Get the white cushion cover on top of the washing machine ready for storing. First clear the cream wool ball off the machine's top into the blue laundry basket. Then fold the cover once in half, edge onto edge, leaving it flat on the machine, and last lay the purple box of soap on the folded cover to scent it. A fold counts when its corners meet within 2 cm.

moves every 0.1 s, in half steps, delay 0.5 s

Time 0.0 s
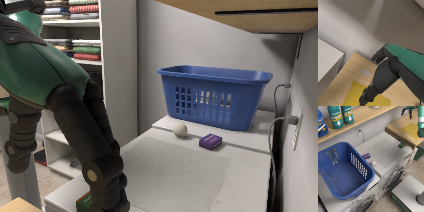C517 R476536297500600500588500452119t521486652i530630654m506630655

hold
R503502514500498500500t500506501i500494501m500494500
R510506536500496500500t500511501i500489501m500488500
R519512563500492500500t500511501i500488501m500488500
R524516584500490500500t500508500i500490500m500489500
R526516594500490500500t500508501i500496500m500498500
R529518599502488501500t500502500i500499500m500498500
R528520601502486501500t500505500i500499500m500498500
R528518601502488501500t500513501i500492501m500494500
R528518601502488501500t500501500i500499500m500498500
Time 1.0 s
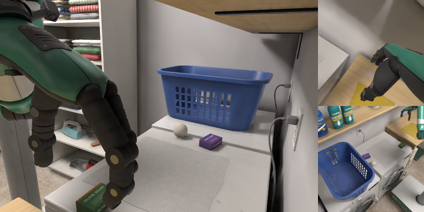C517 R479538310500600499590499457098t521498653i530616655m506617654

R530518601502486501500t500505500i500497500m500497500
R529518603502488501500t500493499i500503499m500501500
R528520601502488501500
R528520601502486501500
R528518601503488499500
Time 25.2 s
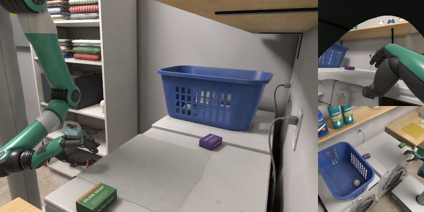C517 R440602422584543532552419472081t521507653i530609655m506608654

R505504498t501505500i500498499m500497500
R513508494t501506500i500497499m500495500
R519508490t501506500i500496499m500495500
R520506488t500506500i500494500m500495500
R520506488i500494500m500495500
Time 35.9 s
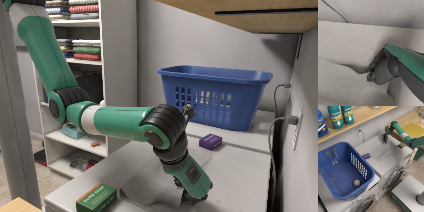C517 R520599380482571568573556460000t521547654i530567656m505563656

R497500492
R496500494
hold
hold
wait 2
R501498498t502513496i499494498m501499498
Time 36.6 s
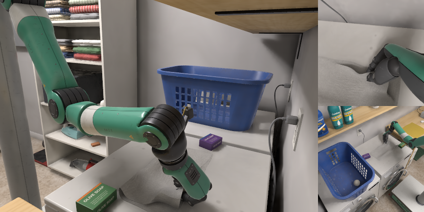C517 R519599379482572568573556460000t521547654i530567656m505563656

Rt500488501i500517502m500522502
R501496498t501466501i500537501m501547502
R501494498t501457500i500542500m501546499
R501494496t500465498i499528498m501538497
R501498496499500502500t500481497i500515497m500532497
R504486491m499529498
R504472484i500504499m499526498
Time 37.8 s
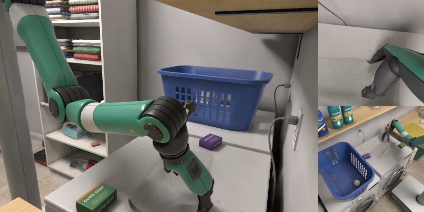C517 R520593376482572567573556460093t522503653i530613654m506621652

hold
hold
hold
R482502502493498502500
R462504505484494502500
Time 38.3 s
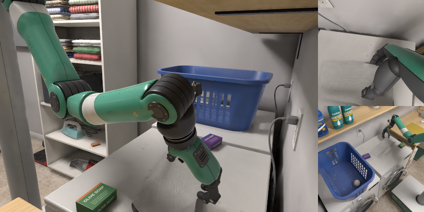C517 R522582370482572567573556460091t521502653i530613654m506615654

R441504509477492504500
R427506511472490506500
R418506512469488509500
R418506514469488509500
R420508512470488510500
R427508511473490509500
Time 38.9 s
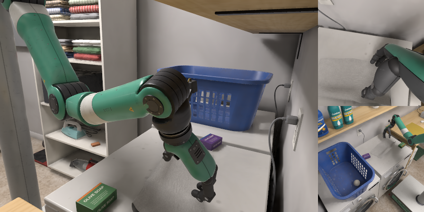C517 R516582371479577560573553457090t521503653i530613654m506614654

R445506509480492507500
R463504507487494506500
R482502502494496504500
R494500500499498504500
hold
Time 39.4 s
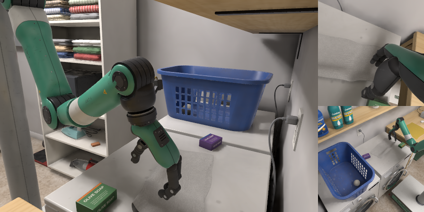C517 R493585373469589533574544450090t521503653i530613654m506614654

hold
R489514506
R479530511
R474532512
R474530512
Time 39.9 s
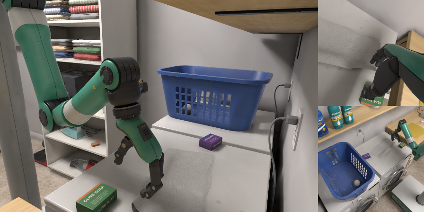C517 R486586373466591524575542449090t521503653i530613654m506614654

R477526510
R479524509
R483520506
R488516504
R495510502
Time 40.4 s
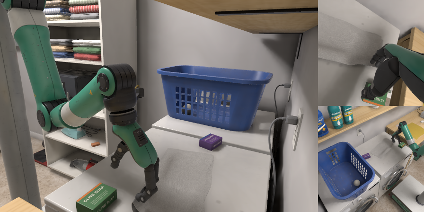C517 R482591375465591524575542449090t521503653i530613654m506614654

hold
hold
R499478502
R501454503
R510442508
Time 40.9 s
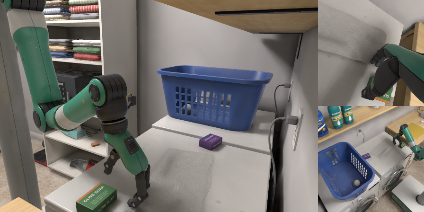C517 R477597377465591524575542449090t521503653i530613654m506614654

R521446519500500500500
R538460536495502496500
R552478554493504491500
R562490567494504489500
R569496571494504489500
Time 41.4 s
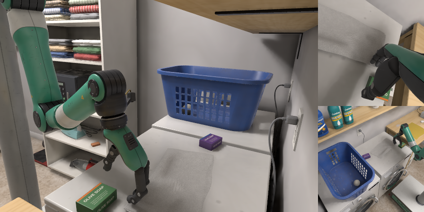C517 R478590378466591524575542449090t521503653i530613654m506614654

R573498573491504490500
R574498575492504488500
R574498575494504489500
R572498575494504489500
R574500575492504488500
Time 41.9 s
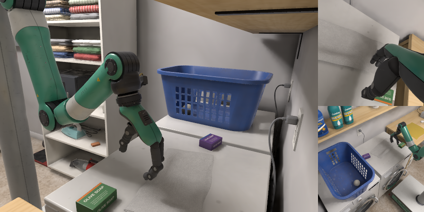C517 R491583391472594520576534445090t521503653i530613654m506614654

R574498575492504486500
R574498575492504486500
R572498575492502488500
R572498575492502488500
R573498573492504486500
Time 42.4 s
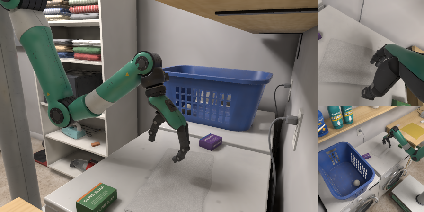C517 R512583412481597513576523439090t521503653i530613654m506614654

R571500572492506486500
R567504571492504486500
R562508567494502489500
R559512563
R556516560
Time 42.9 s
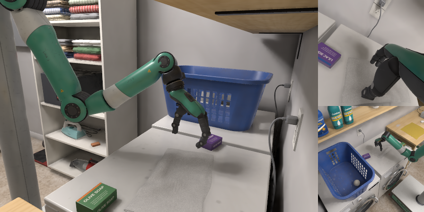C517 R533582432492600505576509435090t521503653i530613654m506614654

R551518556
R540516545
R528512532
R514508514
hold
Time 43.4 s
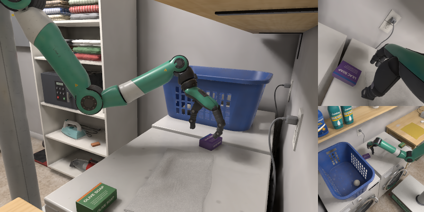C517 R551584451500600500574500433090t521503653i530613654m506614654

hold
hold
hold
R500518500
R500538500
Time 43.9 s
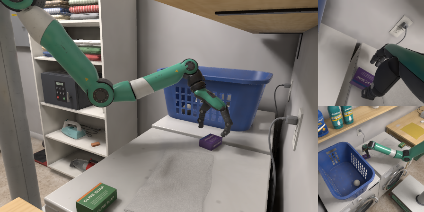C517 R559588460500600500574500433090t521503653i530613654m506614654

R500548500
R500546500
R498540499
R498530499
R500516500
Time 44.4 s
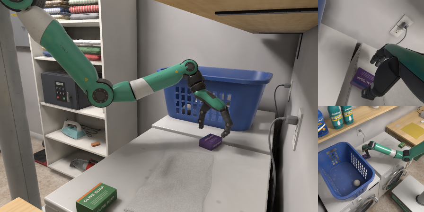C517 R560591460500600500574500433090t521503653i530613654m506614654

hold
hold
hold
Rt500506500i500494500m500494500
Rt500512500i500488500m500489500
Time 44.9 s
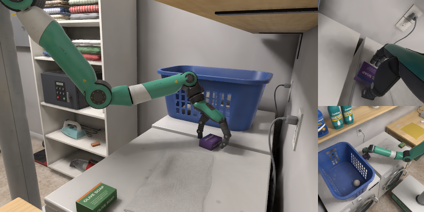C517 R559601460500600500574500433090t521503653i530613654m506614654

Rt500512500i500487500m500488500
Rt500511500i500488500m500488500
Rt500510500i500488500m500488500
Rt500509500i500489500m500488500
Rt500497500i500499500m500495500
Rt500502500i500499500m500500499
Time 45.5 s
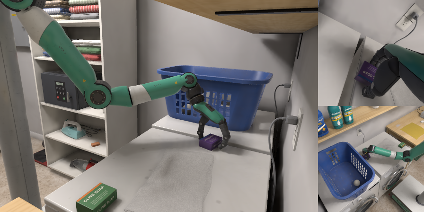C517 R559601460501600500574500433071t521512653i530603654m506604654

Rt500510499i500495499m500499499
Rt501518498i500490498m500497499
Rt501518498i500489498m500496499
Rt501519498i500487498m500493499
hold
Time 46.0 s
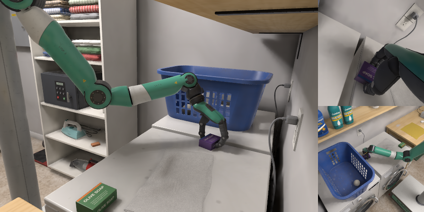C517 R559601460501600500574500433058t521515653i530594655m506594655

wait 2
R500478500
R498454495
R492444482500498500500
R483450466499496502500
R471468442499490502500
R460486420500482500500
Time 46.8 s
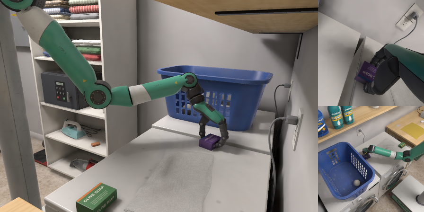C517 R559600460500600500574500433055t521518653i530593654m505594655

R455496410502480501500
R452496407502482501500
R452496407500482500500
R453498409499482502500
R454498407499482502500
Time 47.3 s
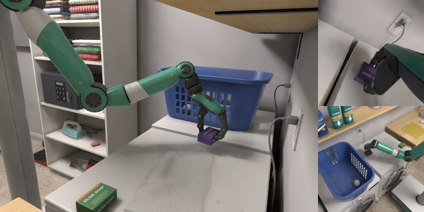C517 R553589447501600500580499439055t521518653i530593654m505594655

R453498409500482500500
R457502417500484500500
R463508428499486502500
R469518437499490502500
R471526446
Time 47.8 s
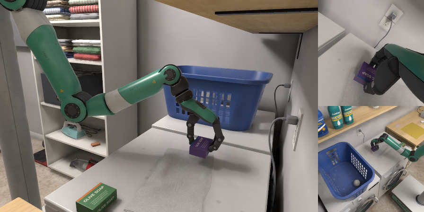C517 R540589422500600500589500455055t521518653i530593654m505594655

R479528460
R485524471
R491514484
R497504497498502499500
hold
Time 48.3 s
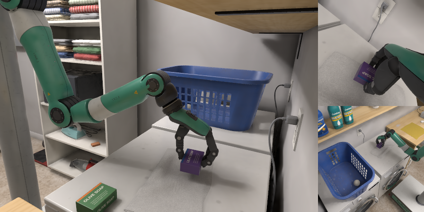C517 R530592402500600500594500465055t521518653i530593654m505594655

hold
hold
hold
R498508499
R496520500
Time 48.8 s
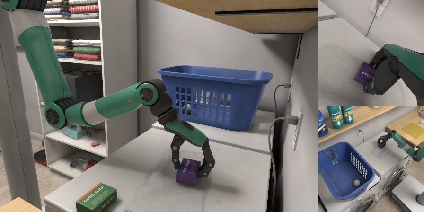C517 R528596398500600500594500465055t521518653i530593654m505594655

R495522502t502519497
R497516501
R497512501
R497510501
R498510499
hold
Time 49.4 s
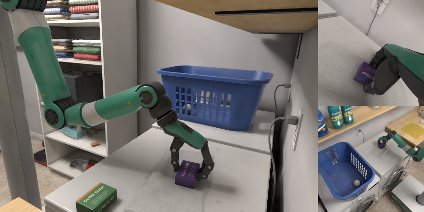C517 R527599399500600500593500465055t521518653i530593654m505594654

hold
hold
hold
hold
hold
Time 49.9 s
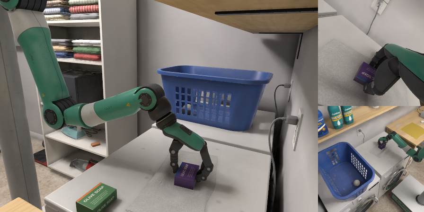C517 R527600399501600499593499464055t522517653i530592654m505593654

hold
hold
hold
hold
hold
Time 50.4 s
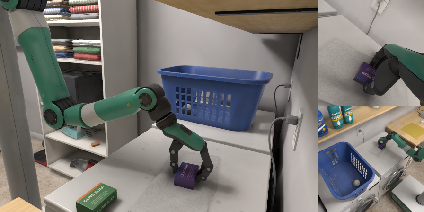C517 R527600399500600500593500464055t522517653i530592654m505593654

hold
hold
hold
hold
hold
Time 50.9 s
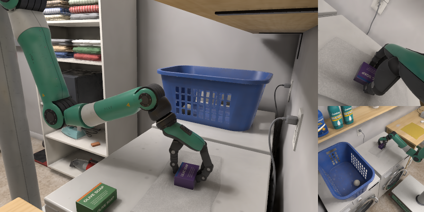C517 R527600399500600500593499464055t522517653i530592654m505593654

hold
hold
hold
hold
hold
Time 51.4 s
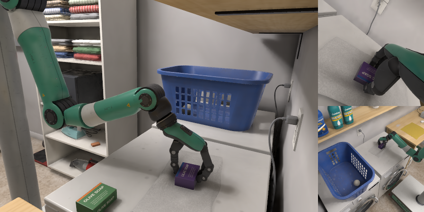C517 R527600398501600499593499464054t522518653i530593654m505593654

hold
hold
hold
hold
hold
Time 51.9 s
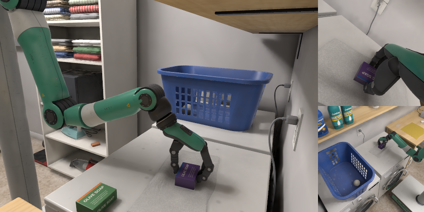C517 R527600398501600499593499464054t522518653i530593654m505593654

hold
hold
hold
hold
hold
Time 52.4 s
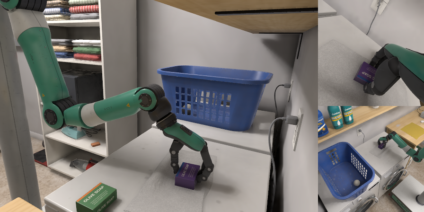C517 R527600398501600499593499464054t522518653i530593654m505593654

hold
hold
hold
hold
hold
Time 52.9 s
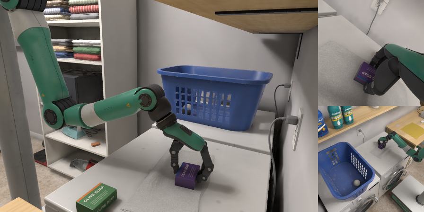C517 R527600398501600499593499464054t522518653i530593654m505593654

hold
hold
hold
hold
hold
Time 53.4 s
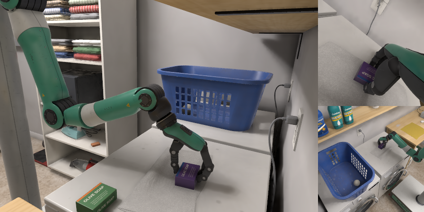C517 R527600398501600499593499464054t522518653i530593654m505593654

hold
hold
hold
hold
hold
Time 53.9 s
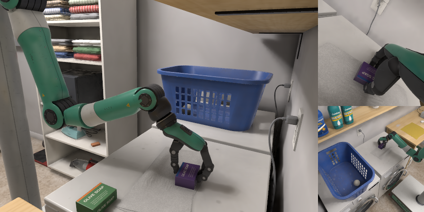C517 R527600398501600499593499464054t522518653i530593654m505593654

hold
hold
hold
R497496501
R497480501
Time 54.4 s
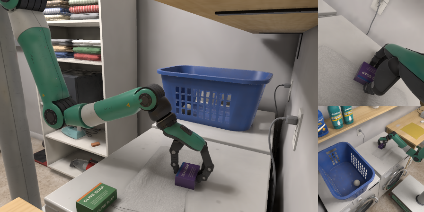C517 R527600398501600499593499464054t522518653i530593654m505593654

R499476502
R500480500
R500488500
hold
hold
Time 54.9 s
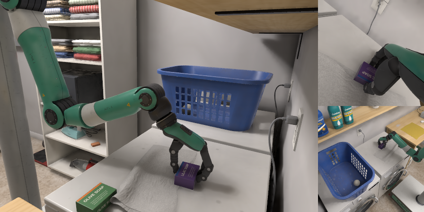C517 R527598399500600500593500464055t522518653i530593655m505593655

hold
R523498490
R547496477499498497500
R566496467497498497500
R578496464497500497500
R581496460498500495500
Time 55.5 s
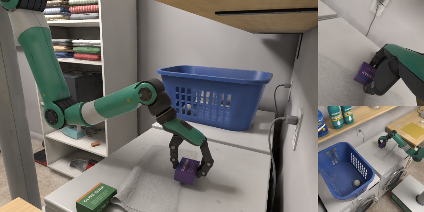C517 R527596399500600500593500464055t522518653i530593655m505593655

R574498462496500494500
R556506470
R539514481497500497500
R524522488i499488498m501493498
R515524493
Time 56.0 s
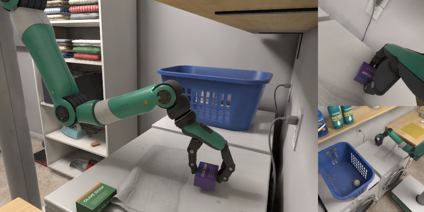C517 R545595390502600498594497465055t522518653i530593655m505593655

R506516496
hold
R498500499501500498500
hold
hold
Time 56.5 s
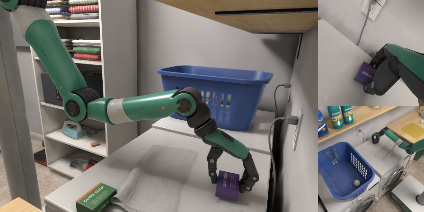C517 R555600385504600496594495466054t522518653i529593654m506593654

R500502500t500514499i500491499m501495499
Rt500505500i500497500m500498500
Rt500499500i500501500m500501500
Rt500499500i500501500m500501500
Rt500498500i500502500m500502500
Rt500498500i500502500m500502500
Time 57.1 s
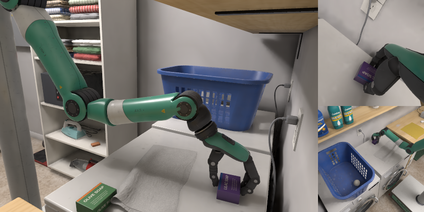C517 R556600385505600497594494466055t522518653i529593654m506593654

Rt500495500i500507500m500507500
Rt500492500i500511500m500511500
Rt500495500i500509500
Rm500505500
hold
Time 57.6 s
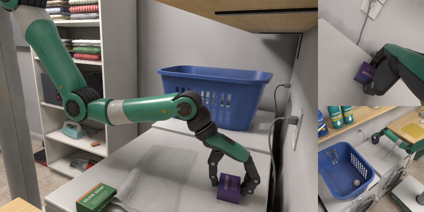C517 R556601385505600497594495466060t522515653i530596655m506596655

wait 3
R500496500
R500478500
R499456502
R489446506499500502500
R476450512500500504500
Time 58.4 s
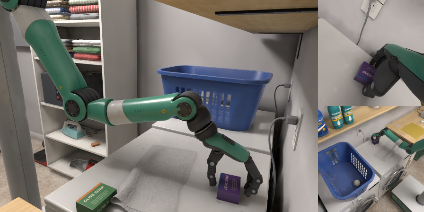C517 R556601385505600497594494466076t522509653i530606655m506606655

R450470526503500508500
R427492539506500511500
R415502544506498513500
R412504546506498513500
R412504546508500514500
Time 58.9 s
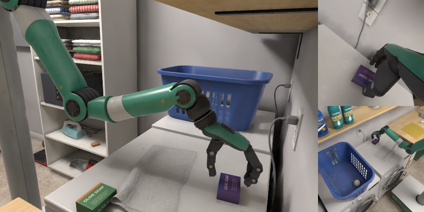C517 R553590386504600496594495466076t522509653i530606655m506606655

R417506543508500514500
R429516539506498511500
R443524532503498508500
R459528523502500507500
R473526515
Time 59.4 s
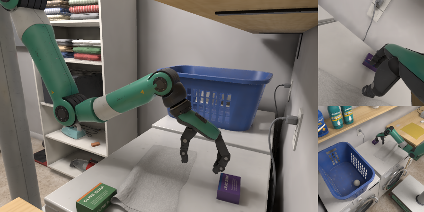C517 R530589398495600501594505466076t522509653i530606655m506606655

R486516508
hold
R500502500
hold
R500502500
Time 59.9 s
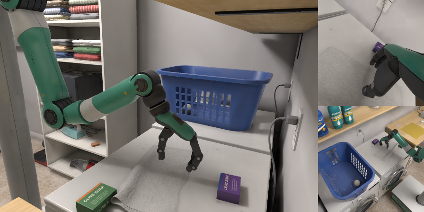C517 R516595406489599504594512467076t522509653i530606655m506606655

R498512499
R497522501
R497522501
R497518501
R497516501
